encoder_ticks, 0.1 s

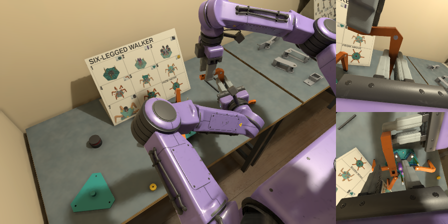R joints 109 24 92 82 -29 -128 36, 518 -71 264, 0 -1 -100, -94 34 0, 44. L joints 106 3 65 115 -143 -106 -15, 489 -129 215, 94 -35 0, -34 -92 22, 15. Torso joints 692. Base. Camera 100 361 745, 54 -34 -77, -55 -83 -2
3285,2324,3095,2987,1723,593,2455,44,3249,2079,2783,3354,422,846,1872,15,692,0,0,2048

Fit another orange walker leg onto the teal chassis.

3263,2329,3107,2999,1703,596,2460,44,3249,2079,2783,3354,422,844,1872,8,692,0,0,2048
